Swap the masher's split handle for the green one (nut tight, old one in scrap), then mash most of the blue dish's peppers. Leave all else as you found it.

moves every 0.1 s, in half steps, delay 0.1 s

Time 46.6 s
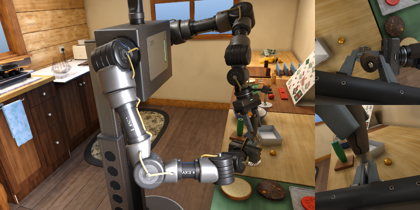C523 R588641462565514575575500434005e481626408 L584622455525591467420500440046e587522524

hold
hold
hold
hold
hold
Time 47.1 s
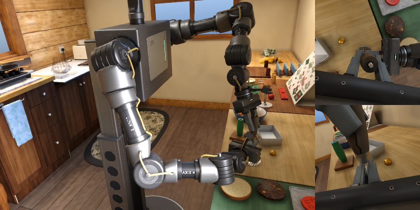C523 R588641462565514575575500434005e481626408 L584622455525591467420500440029e587523524

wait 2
L498494501
L498488501
L500472500
L500458500
L500436500
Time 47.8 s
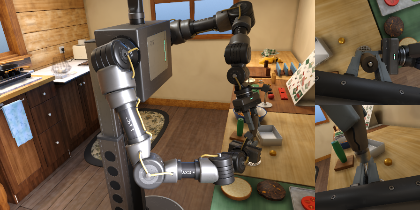C523 R588641462565514575575500434005e481626408 L584620455525591467420500440029e587521525

L498420501
L500406500e484428520
L501400502e482424523
L505412508501502502500e485434528
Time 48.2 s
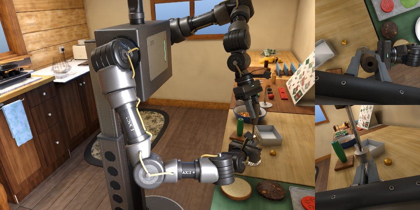C523 R588641462565514575575500434005e481626408 L584606455525591467420500440029e585510528

L512434519503506501500
L526474533506514501500
L538512549510520501500
L550550565513526501500
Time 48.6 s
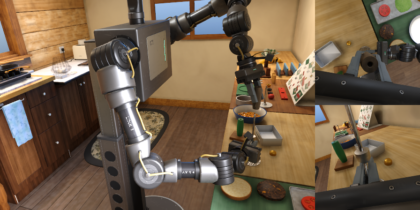C523 R587641462565514575575500434005e481626408 L586593458523591467417501444029e583501534

L557572575514530503500
L560584581512534504500
L561586582512534504500e531552561
L559586583512534504500
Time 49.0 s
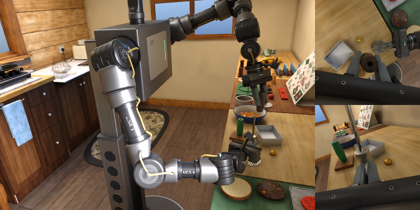C523 R588641462565514575575500434005e481626408 L597607474515595472407503463029e591511548

L558584582512534504500
L558584582512534504500e524568553
L560582581509534504500e522578550
L554576575509530504500e517574542
